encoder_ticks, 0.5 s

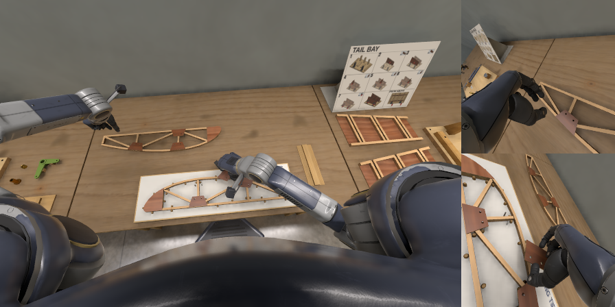R joints 85 23 -131 112 14 -58 8, 333 -14 69, -1 2 -100, 72 69 1, 22, tips 17 21 107, 17 71 108, 6 44 65, -10 42 57, -22 41 52. L joints 53 94 -126 81 -124 57 -75, 547 425 151, 0 0 -100, -58 -82 0, 18, tips 15 -30 124, 24 -64 125, 6 -64 125, -9 -40 66, -21 -39 59. Torso joints 736. Base. Head -6 63. Camera 96 -5 717, 45 -5 -89, -10 -100 0
3011,2315,560,3319,2211,1386,2135,22,17,21,107,17,71,108,6,44,65,-10,42,57,-22,41,52,2645,3121,618,2971,639,2692,1189,18,15,-30,124,24,-64,125,6,-64,125,-9,-40,66,-21,-39,59,736,0,0,2048,1983,2764

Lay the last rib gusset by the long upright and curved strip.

2909,2170,525,3266,1893,1275,2488,6,17,25,105,17,67,106,6,45,65,-11,42,57,-21,40,53,2646,3122,618,2971,640,2692,1189,19,15,-30,124,23,-64,125,6,-64,125,-9,-40,67,-21,-39,60,735,0,0,2048,1983,2764
